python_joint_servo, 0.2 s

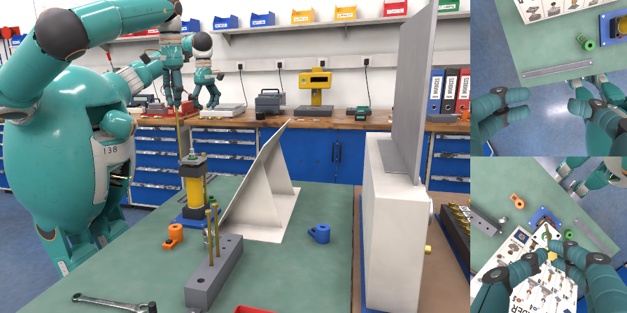R joints 113 45 -65 97 116 -100 -54, 380 -27 368, -3 5 -100, -71 70 6, 0, tips 0 -9 145, 12 7 146, -12 10 147. L joints 122 92 -94 126 -63 88 -49, 331 277 306, 0 0 -100, -25 -97 0, 41, tips 0 30 129, 12 -28 130, -12 -28 130. Torso joints 485. Base. Camera 850 -850 457, -33 91 -26, 94 33 -4
right.servo_j([1.972, 0.789, -1.138, 1.692, 2.017, -1.740, -0.946])
right.gripper.move(0.000)
right.move_thumb(0.000, -0.009, 0.145)
right.move_index(0.012, 0.007, 0.146)
right.move_middle(-0.012, 0.010, 0.147)
left.servo_j([2.123, 1.608, -1.643, 2.192, -1.107, 1.537, -0.859])
left.gripper.move(0.041)
left.move_thumb(0.000, 0.030, 0.129)
left.move_index(0.012, -0.028, 0.130)
left.move_middle(-0.012, -0.028, 0.130)
torso.move(0.485)
base.move(0.000, 0.000, 0.000)

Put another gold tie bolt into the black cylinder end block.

right.servo_j([1.963, 0.786, -1.140, 1.697, 2.009, -1.733, -0.945])
right.move_thumb(0.000, 0.001, 0.140)
right.move_index(0.012, 0.001, 0.143)
right.move_middle(-0.012, -0.001, 0.142)
left.move_middle(-0.012, -0.029, 0.130)
